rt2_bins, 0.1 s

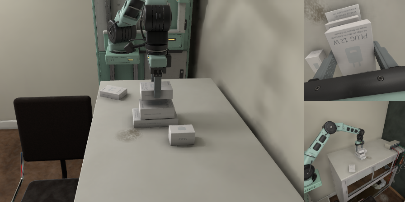R 821 -5 113, -1 0 -100, -100 -2 1, 70. Camera 1606 -88 467, -89 8 -45, 9 100 1

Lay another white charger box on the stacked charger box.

0 131 127 123 128 128 128 107
